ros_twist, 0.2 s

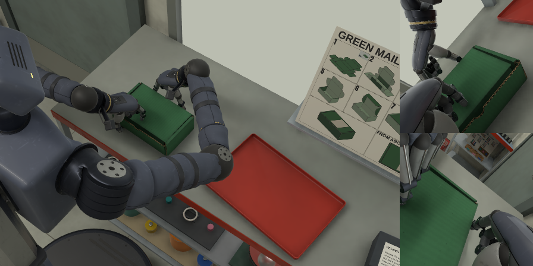R 551 -1 56, 0 0 -100, 4 100 0, 72, tips 15 -12 123, 15 105 124, 6 43 74, -10 40 66, -21 39 60. L 394 23 76, 5 -2 -100, -94 35 -6, 40, tips 15 -8 124, 15 -84 126, 7 -43 74, -10 -41 66, -21 -39 59. Base. Camera -230 -676 1370, 46 32 -83, 58 -81 1

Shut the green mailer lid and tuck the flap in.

right_twist: {linear: {x: 0.000, y: 0.000, z: 0.000}, angular: {x: 0.00, y: 0.00, z: 0.00}}
right_gripper: {position: 0.072}
right_thumb: {thumb_x: 0.000, thumb_y: 0.000, thumb_z: 0.000}
right_index: {index_x: 0.000, index_y: 0.000, index_z: 0.000}
right_middle: {middle_x: 0.000, middle_y: 0.000, middle_z: 0.000}
right_ring: {ring_x: 0.000, ring_y: 0.000, ring_z: 0.000}
right_little: {little_x: 0.000, little_y: 0.000, little_z: 0.000}
left_twist: {linear: {x: 0.000, y: 0.000, z: 0.000}, angular: {x: 0.00, y: 0.00, z: 0.00}}
left_gripper: {position: 0.040}
left_thumb: {thumb_x: 0.000, thumb_y: 0.000, thumb_z: 0.000}
left_index: {index_x: -0.001, index_y: -0.020, index_z: -0.002}
left_middle: {middle_x: 0.000, middle_y: 0.000, middle_z: 0.000}
left_ring: {ring_x: 0.000, ring_y: 0.000, ring_z: 0.000}
left_little: {little_x: 0.000, little_y: 0.000, little_z: 0.000}
cmd_vel: {linear: {x: 0.000, y: 0.000}, angular: {z: 0.00}}
